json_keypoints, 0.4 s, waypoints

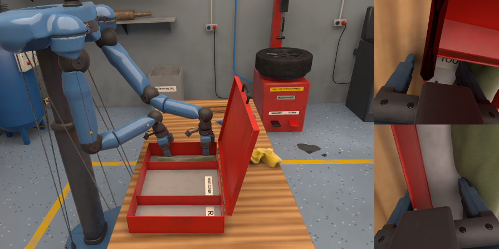R 393 -30 22, 27 0 -96, 0 -100 0, 74. L 575 -30 22, 0 0 -100, 0 -100 0, 73. Base. Camera 546 -1281 834, -4 89 -45, 100 3 -4
{"right": {"points": [360.9, -30.3, 137.0, 393.6, 16.6, 21.5, 393.4, -77.2, 21.5]}, "left": {"points": [575.5, -29.9, 141.7, 575.5, -77.0, 21.8, 575.4, 16.4, 21.5]}, "base": [0.0, 0.0, 0.000]}

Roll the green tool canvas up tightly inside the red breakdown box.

{"right": {"points": [359.5, -17.8, 146.5, 392.9, 29.3, 31.2, 392.6, -64.7, 31.1]}, "left": {"points": [575.4, -18.6, 153.3, 575.5, -66.0, 33.5, 575.6, 27.8, 33.2]}, "base": [0.0, -0.1, 0.000]}
